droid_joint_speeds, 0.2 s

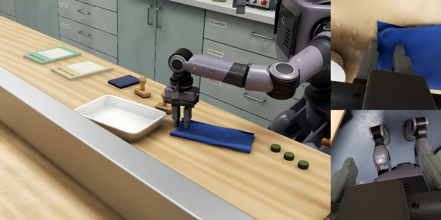R joints 135 -4 -93 71 -45 98 -103, 334 65 323, 0 0 -100, 0 -100 0, 94. L joints 69 47 -64 71 77 -98 -93, 517 368 14, -7 -4 -100, -92 39 5, 25. Torso joints 269. Camera 561 1562 610, 1 -91 -42, -100 -3 4

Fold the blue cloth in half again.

[0.00, 0.00, 0.00, 0.00, 0.00, 0.00, 0.00, 0.00, 0.02, -0.02, -0.01, -0.01, -0.01, -0.04, 0.01, 0.84, 0.000]
